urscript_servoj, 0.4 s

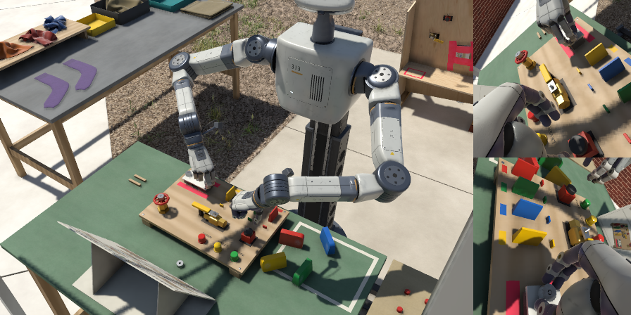R joints 31 67 -53 118 73 -48 -17, 435 -225 924, 0 -2 -100, 53 85 -1, 21, tips 19 30 124, 24 65 125, 5 66 125, -10 42 56, -22 41 51. L joints 64 29 -69 85 92 -67 -43, 551 30 992, 0 -1 -100, 0 100 -1, 41, tips 15 -19 124, 24 -75 126, 7 -74 125, -10 -40 66, -22 -39 60. Torso joints 788. Base. Camera 1295 532 2013, -61 -44 -65, -57 82 -3
servoj([0.5428, 1.1687, -0.9229, 2.0599, 1.2697, -0.8318, -0.2981]) # right
rq_move(200) # right
set_thumb([0.019, 0.030, 0.124]) # right
set_index([0.024, 0.065, 0.125]) # right
set_middle([0.005, 0.066, 0.125]) # right
set_ring([-0.010, 0.042, 0.056]) # right
set_little([-0.022, 0.041, 0.051]) # right
servoj([1.1255, 0.5021, -1.2041, 1.4829, 1.5998, -1.1674, -0.7496]) # left
rq_move(147) # left
set_thumb([0.015, -0.019, 0.124]) # left
set_index([0.024, -0.075, 0.126]) # left
set_middle([0.007, -0.074, 0.125]) # left
set_ring([-0.010, -0.040, 0.066]) # left
set_little([-0.022, -0.039, 0.060]) # left
set_torso([0.788])
set_base([0.000, 0.000, 0.0000])

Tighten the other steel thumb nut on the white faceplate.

servoj([0.7323, 0.9888, -0.9730, 1.7630, 1.7394, -1.2951, -1.2834]) # right
rq_move(192) # right
set_thumb([0.016, 0.027, 0.124]) # right
set_index([0.024, 0.067, 0.125]) # right
set_middle([0.006, 0.066, 0.125]) # right
set_ring([-0.010, 0.040, 0.063]) # right
set_little([-0.021, 0.040, 0.055]) # right
servoj([1.1250, 0.5026, -1.2034, 1.4825, 1.6009, -1.1673, -0.7508]) # left
set_index([0.024, -0.075, 0.125]) # left
set_little([-0.021, -0.039, 0.060]) # left
set_base([0.000, 0.000, 0.0001])
